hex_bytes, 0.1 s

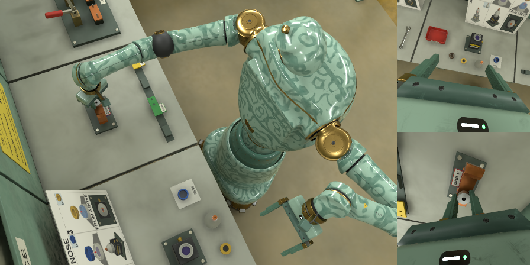R -249 1273 607, 0 100 0, -57 0 -82, 26. L 330 1050 119, -57 76 -31, -43 4 90, 110. Base. Camera 1376, 10 93 37, 99 -11 0

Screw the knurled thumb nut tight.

800800800801804815A21800800800800800800000800800800
